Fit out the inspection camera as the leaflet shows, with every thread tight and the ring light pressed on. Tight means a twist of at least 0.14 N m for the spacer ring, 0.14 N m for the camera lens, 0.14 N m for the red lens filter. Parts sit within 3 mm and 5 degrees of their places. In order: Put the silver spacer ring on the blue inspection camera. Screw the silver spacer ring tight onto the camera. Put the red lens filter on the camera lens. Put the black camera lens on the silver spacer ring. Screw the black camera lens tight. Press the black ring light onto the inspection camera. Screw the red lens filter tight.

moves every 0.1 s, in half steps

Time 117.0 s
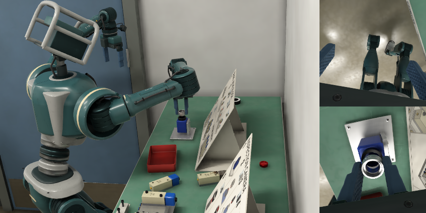C523 R505706698500600500599500483030e510643624 L434655735500600500561500421110e375634766

R500514503498500501500
R498516501
R500512500500508500500
R500506500500546500500e498492501
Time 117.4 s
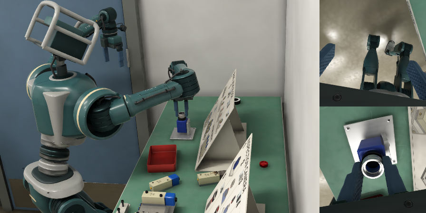C523 R505709698500600499598500481030e510644624 L434655735500600500561500421110e375634766

R501504502500586500500
R500504503500606500500
R500504503500610500500
R500504503500610500500e497486503
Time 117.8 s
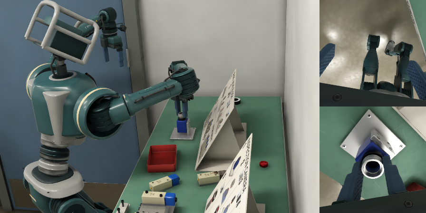C523 R505709698499600500560500420030e509642625 L434655735500600500561500421110e375634766

R500504503500610500500
R500504503500608500500
R500504503500608500500
R500504503500610500500e494484505
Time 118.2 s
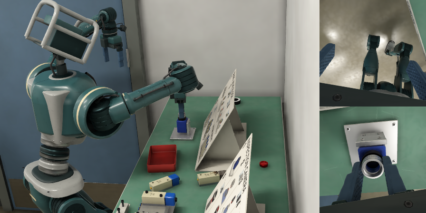C523 R505709699499600500482500402030e509639625 L434655735500600500561500421110e375634766

R500504503500610500500
R500504503500610500500
R500504503500610500500
R500504503500610500500e491482508
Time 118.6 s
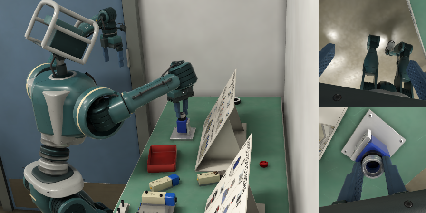C523 R505709699500600500415500447030e508636625 L434655735500600500561500421110e375634766

R500504503498610501500
R500504503498610501500
R500504503500608500500
R500504503500608500500e489480509
